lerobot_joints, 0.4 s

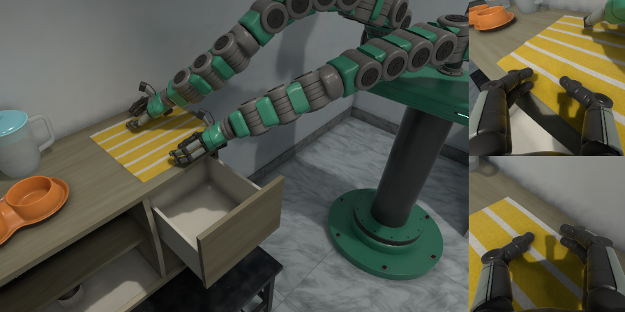R joints 3 23 12 14 81 -10 8, 855 -647 818, 48 -70 -53, -76 -64 16, 41, tips 0 -29 145, 12 29 147, -12 29 147. L joints -58 31 17 3 56 9 16, 859 -403 817, 59 -65 -47, -79 -60 -16, 41, tips 0 29 145, 12 -29 147, -12 -30 146. Camera 1279 233 1407, -55 -55 -64, -70 72 -2
{"right_j1.pos": 2.8, "right_j2.pos": 23.2, "right_j3.pos": 12.1, "right_j4.pos": 13.9, "right_j5.pos": 81.4, "right_j6.pos": -10.0, "right_j7.pos": 8.5, "right_grip.pos": 32, "right_thumb_x.pos": 0.0, "right_thumb_y.pos": -28.6, "right_thumb_z.pos": 145.0, "right_index_x.pos": 11.5, "right_index_y.pos": 28.8, "right_index_z.pos": 146.8, "right_middle_x.pos": -11.5, "right_middle_y.pos": 29.4, "right_middle_z.pos": 146.8, "left_j1.pos": -58.1, "left_j2.pos": 30.5, "left_j3.pos": 17.1, "left_j4.pos": 3.3, "left_j5.pos": 55.8, "left_j6.pos": 8.7, "left_j7.pos": 15.6, "left_grip.pos": 33, "left_thumb_x.pos": 0.0, "left_thumb_y.pos": 28.8, "left_thumb_z.pos": 144.7, "left_index_x.pos": 11.5, "left_index_y.pos": -29.1, "left_index_z.pos": 146.8, "left_middle_x.pos": -11.5, "left_middle_y.pos": -29.6, "left_middle_z.pos": 146.4}

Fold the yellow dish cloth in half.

{"right_j1.pos": 3.0, "right_j2.pos": 23.4, "right_j3.pos": 11.9, "right_j4.pos": 13.8, "right_j5.pos": 82.1, "right_j6.pos": -10.1, "right_j7.pos": 7.8, "right_grip.pos": 34, "right_thumb_x.pos": 0.0, "right_thumb_y.pos": -31.6, "right_thumb_z.pos": 146.0, "right_index_x.pos": 11.5, "right_index_y.pos": 28.6, "right_index_z.pos": 146.3, "right_middle_x.pos": -11.5, "right_middle_y.pos": 28.6, "right_middle_z.pos": 146.3, "left_j1.pos": -57.3, "left_j2.pos": 30.7, "left_j3.pos": 16.5, "left_j4.pos": 3.1, "left_j5.pos": 54.8, "left_j6.pos": 8.7, "left_j7.pos": 15.8, "left_grip.pos": 31, "left_thumb_x.pos": 0.0, "left_thumb_y.pos": 27.9, "left_thumb_z.pos": 145.7, "left_index_x.pos": 11.5, "left_index_y.pos": -26.1, "left_index_z.pos": 146.8, "left_middle_x.pos": -11.5, "left_middle_y.pos": -26.6, "left_middle_z.pos": 146.3}
